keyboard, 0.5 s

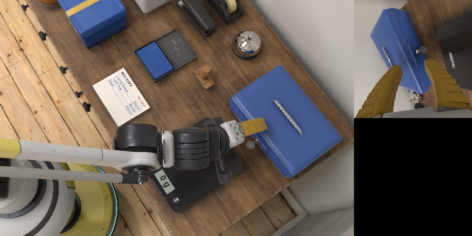R 197 933 267, 60 72 34, -69 68 -23, 53. Camera 1022, 2 95 30, 100 -2 0

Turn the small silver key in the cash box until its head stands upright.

> a13 s17 i12 e26 j7 x31
